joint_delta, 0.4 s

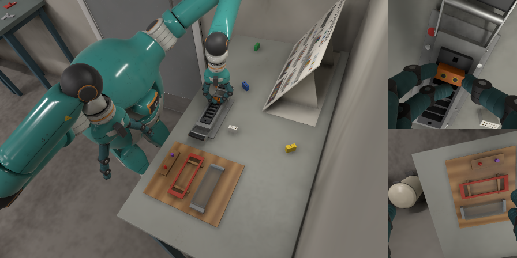R joints 132 83 -60 110 127 -115 -21, 372 -233 260, 0 0 -100, 0 100 0, 126, tips 0 -75 146, 12 74 147, -12 74 147. L joints 140 82 -103 134 -66 71 98, 357 172 59, -3 -9 -100, 90 43 -7, 16, tips 0 18 145, 12 -23 147, -12 -7 143. Torso joints 406. Base. Camera 785 -374 793, -45 42 -79, 80 58 -15

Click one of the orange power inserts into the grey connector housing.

R501501501500501499500500 L505497505500507504504485t500487495i500520493m500500500 B500500500
